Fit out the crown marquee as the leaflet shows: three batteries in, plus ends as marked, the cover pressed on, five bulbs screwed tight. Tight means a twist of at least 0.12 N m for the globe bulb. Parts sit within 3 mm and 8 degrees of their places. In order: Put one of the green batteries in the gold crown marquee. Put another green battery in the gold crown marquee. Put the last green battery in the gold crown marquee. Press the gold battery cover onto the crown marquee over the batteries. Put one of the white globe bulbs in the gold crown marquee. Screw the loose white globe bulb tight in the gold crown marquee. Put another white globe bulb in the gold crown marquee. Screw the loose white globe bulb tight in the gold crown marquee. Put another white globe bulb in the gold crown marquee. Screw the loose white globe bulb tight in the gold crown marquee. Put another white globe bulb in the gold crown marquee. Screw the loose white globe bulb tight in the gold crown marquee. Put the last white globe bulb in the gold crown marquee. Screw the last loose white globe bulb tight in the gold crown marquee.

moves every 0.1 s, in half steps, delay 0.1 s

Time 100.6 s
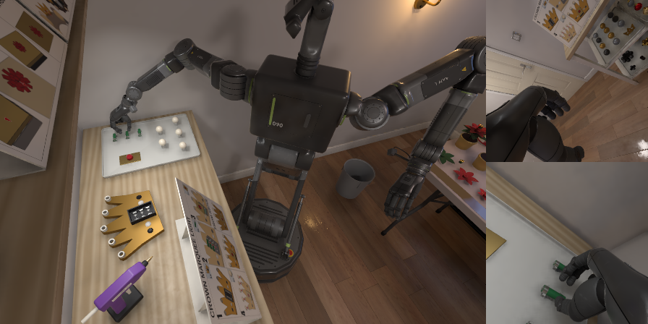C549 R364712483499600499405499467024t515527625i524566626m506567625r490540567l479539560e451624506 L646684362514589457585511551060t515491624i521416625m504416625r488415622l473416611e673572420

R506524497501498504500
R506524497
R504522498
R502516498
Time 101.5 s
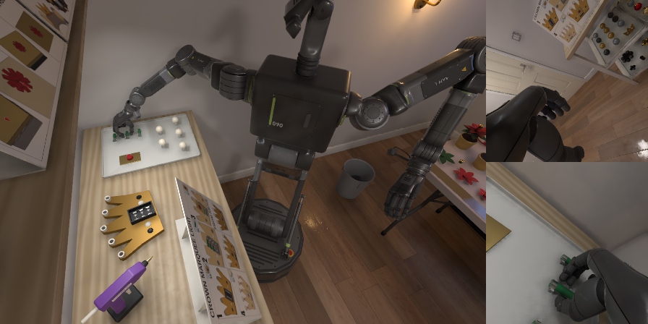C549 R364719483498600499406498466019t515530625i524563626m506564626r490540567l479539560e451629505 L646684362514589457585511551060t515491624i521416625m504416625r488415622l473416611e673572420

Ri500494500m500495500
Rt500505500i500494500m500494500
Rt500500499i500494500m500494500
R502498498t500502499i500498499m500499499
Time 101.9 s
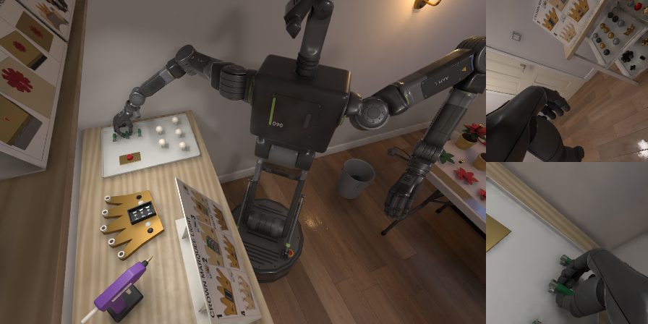C549 R364719483498600499406498466012t515531625i524558626m507559626r490540567l479539560e451629505 L646684362514589457585511551060t515491624i521416625m504416625r488415622l473416611e673572420

Rt501508498i499496498m500498498r500500498l500500499
Rt501515496i498495497m499496497r500500497l500500497
Rt502516495i498493497m499494497r500500497
Rr500500497l501500497
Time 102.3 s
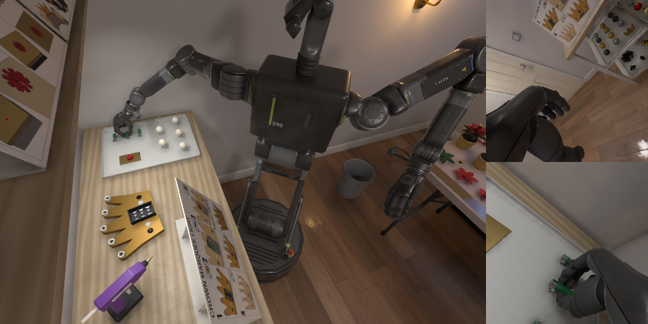C549 R364719483498600499406498466010t515534624i524558625m506560625r490540564l479539557e452629505 L646684362514589457585511551060t515491624i521416625m504416625r488415622l473416611e673572420

Ri499491497m500494497r500500497
Rr500500497l501500498
Rr500500497l500500498
hold
Rm499494498r500501497l500500498
R500494498
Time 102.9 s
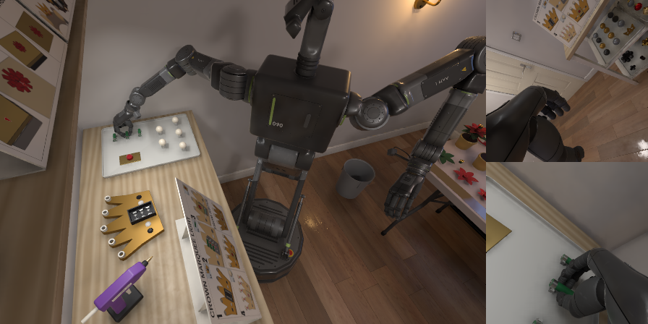C549 R364719483498600499406498466010t515534624i524558625m507559625r491540559l479539554e452630505 L646684362514589457585511551060t515491624i521416625m504416625r488415622l473416611e673572420

R500476498
R500454498500498500500r499501499l500501499
R504424498500494500500
R509404489500490500500t501509497i498493498m500496498r499501499l500501499
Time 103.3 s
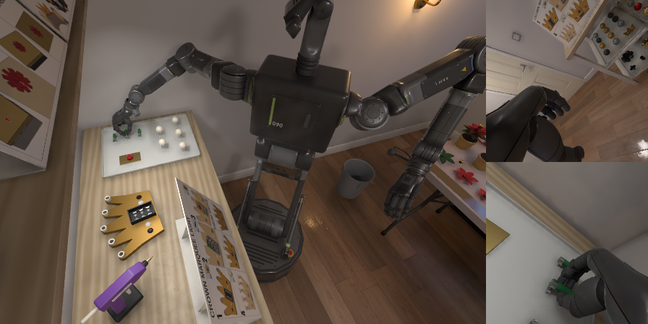C549 R364713484498600499406498466009t515535624i524558625m506559625r490541557l479540552e453624507 L646684362514589457585511551060t515491624i521416625m504416625r488415622l473416611e673572420

R512394470500472500500t501510497r500501499l500501499
R512394450500454500500t501512496i498492497
R510400432498440500500t501514496m499495498r500501499l500501499
R508412420500432498500r500501499
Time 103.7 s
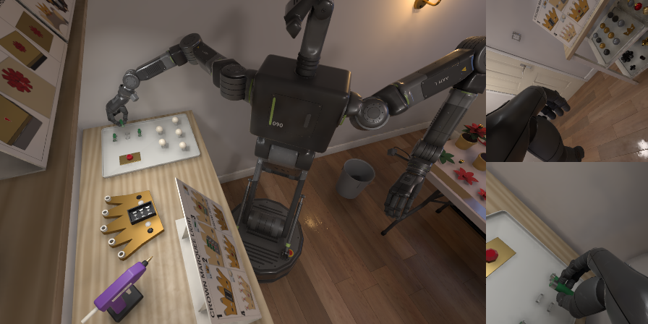C549 R366689475498600499420497440010t515534624i524558625m506559625r490542556l478541551e457620510 L646684362514589457585511551060t515491624i521416625m504416625r488415622l473416611e673572420

R507434410500428498500t502514496
R508454404500428498500
R512470404500428500500i499492497
R516478405500428500500t502512496m500496498
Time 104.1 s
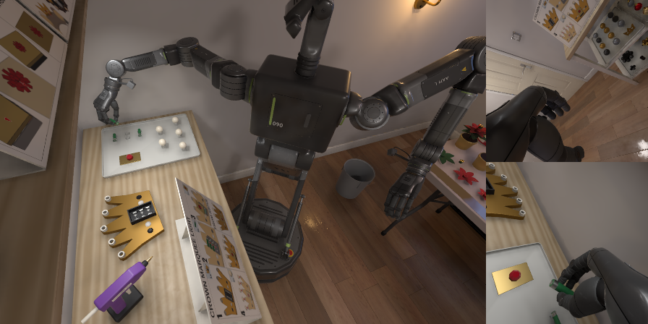C549 R368679458499600498455498411009t515534624i524558625m506559625r490543556l478542551e448622503 L646684362514589457585511551060t515491624i521416625m504416625r488415622l473416611e673572420

R519484409500430498500t502509497i499494498m500497499
R523486408500428498500
R525490410500428500500t502510497
R527494414500430500500t502511497m500496498
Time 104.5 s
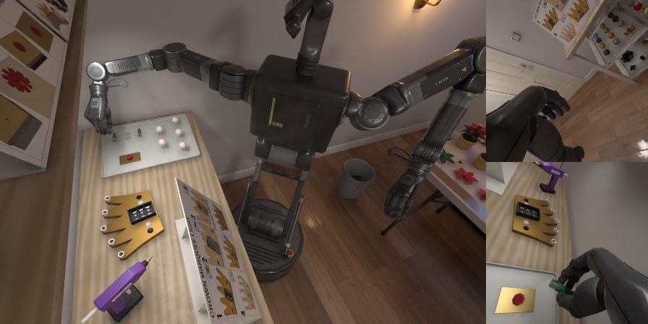C549 R372676440500600498505498400010t515534624i524558625m506559625r490543556l478542551e436622491 L646684362514589457585511551060t515491624i521416625m504416625r488415622l473416611e673572420

R530496420500430500500t502510497
R533496423500430500500
R537498425502428500500m500497499
R541500424502428500500
